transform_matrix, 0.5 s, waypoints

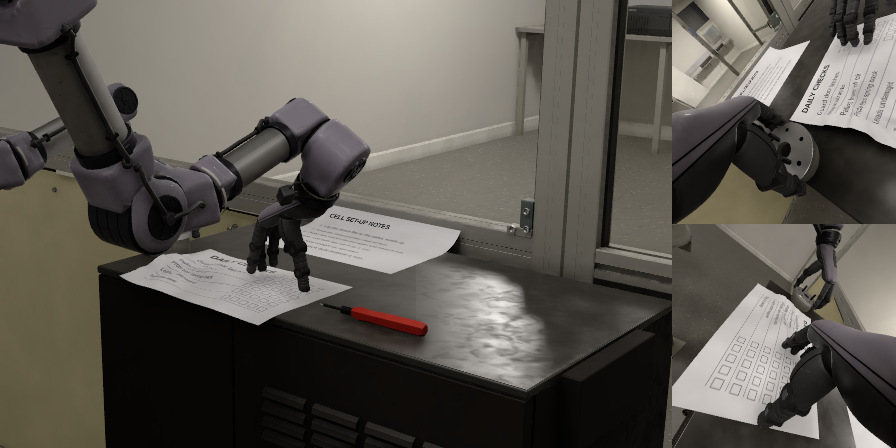R 520 -149 32, 1 2 -100, 19 98 2, 96, tips 16 -9 124, 26 104 125, 5 104 125, -16 104 122, -39 100 104. L 563 144 39, 0 0 -100, -82 57 0, 83, tips 14 0 125, 25 -97 127, 5 -98 125, -15 -94 122, -38 -93 108. Base. Camera -658 -1195 515, 76 60 -25, 63 -78 1
right matrix: -0.982 0.188 0.007 0.520 0.188 0.982 0.019 -0.149 -0.003 0.020 -1.000 0.032; gripper: 0.096; thumb: 0.016 -0.009 0.124; index: 0.026 0.104 0.125; middle: 0.005 0.104 0.125; ring: -0.016 0.104 0.122; little: -0.039 0.100 0.104
left matrix: -0.573 -0.820 0.003 0.563 -0.820 0.573 0.001 0.144 -0.002 -0.002 -1.000 0.039; gripper: 0.083; thumb: 0.014 0.000 0.125; index: 0.025 -0.097 0.127; middle: 0.005 -0.098 0.125; ring: -0.015 -0.094 0.122; little: -0.038 -0.093 0.108
base: 0.000 0.000 0.000

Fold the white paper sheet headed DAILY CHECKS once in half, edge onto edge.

right matrix: -0.982 0.188 0.007 0.521 0.188 0.982 0.020 -0.149 -0.003 0.021 -1.000 0.033; thumb: 0.016 -0.009 0.123; index: 0.026 0.103 0.125; little: -0.040 0.100 0.104
left matrix: -0.573 -0.820 0.002 0.564 -0.820 0.573 0.000 0.144 -0.001 -0.002 -1.000 0.040; gripper: 0.090; thumb: 0.013 0.005 0.124; index: 0.024 -0.092 0.128; middle: 0.005 -0.111 0.124; ring: -0.016 -0.103 0.122; little: -0.040 -0.102 0.104
